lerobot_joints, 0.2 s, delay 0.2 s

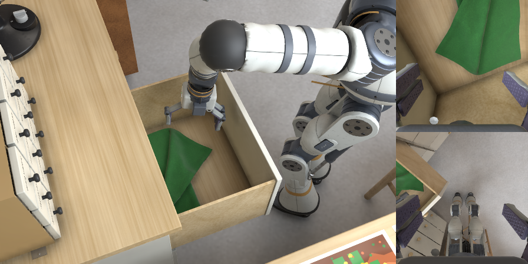R joints 119 3 81 71 113 90 -113, 405 29 962, 1 0 -100, 0 -100 0, 120. L joints 122 34 20 113 78 36 13, 344 281 699, 10 10 -99, 89 44 13, 120. Torso joints 443. Camera 65 875 1739, 21 -47 -86, -91 -41 0
{"right_j1.pos": 119.4, "right_j2.pos": 2.9, "right_j3.pos": 80.6, "right_j4.pos": 71.4, "right_j5.pos": 113.4, "right_j6.pos": 89.7, "right_j7.pos": -113.5, "right_grip.pos": 100, "left_j1.pos": 121.7, "left_j2.pos": 34.5, "left_j3.pos": 20.1, "left_j4.pos": 113.5, "left_j5.pos": 77.6, "left_j6.pos": 35.8, "left_j7.pos": 12.6, "left_grip.pos": 100, "t1.pos": 443.0}

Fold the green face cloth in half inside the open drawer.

{"right_j1.pos": 119.4, "right_j2.pos": 2.9, "right_j3.pos": 80.6, "right_j4.pos": 71.4, "right_j5.pos": 113.4, "right_j6.pos": 89.7, "right_j7.pos": -113.5, "right_grip.pos": 100, "left_j1.pos": 107.9, "left_j2.pos": 35.7, "left_j3.pos": 22.8, "left_j4.pos": 109.0, "left_j5.pos": 68.1, "left_j6.pos": 32.1, "left_j7.pos": 27.9, "left_grip.pos": 57, "t1.pos": 442.8}
